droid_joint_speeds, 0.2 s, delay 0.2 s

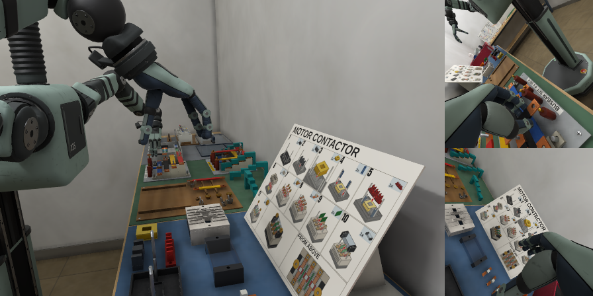R joints 170 74 59 130 84 -23 -49, 369 -293 304, -1 0 -100, 95 30 -1, 81, tips 13 -10 103, 18 89 104, 3 90 105, -11 90 102. L joints 145 66 -44 63 -46 -82 -114, 275 572 66, 0 -5 -100, -2 100 -5, 11, tips 13 -27 105, 20 -51 105, 5 -51 105, -8 -36 47. Torso joints 743. Base. Camera 367 -780 394, 16 96 -23, 98 -17 -4

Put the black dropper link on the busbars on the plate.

[0.00, 0.00, 0.00, 0.00, 0.00, 0.00, 0.00, 0.00, 0.000, 0.000, 0.000, 0.000, 0.000, 0.000, 0.000, 0.000, 0.000, 0.000, 0.000, 0.000, -0.01, -0.05, -0.13, 0.11, -0.12, 0.22, -0.06, 1.00, 0.000, 0.000, 0.000, -0.001, 0.005, -0.003, 0.000, 0.000, 0.000, -0.005, -0.005, 0.000, 0.000, 0.000, 0.000, 0.00]
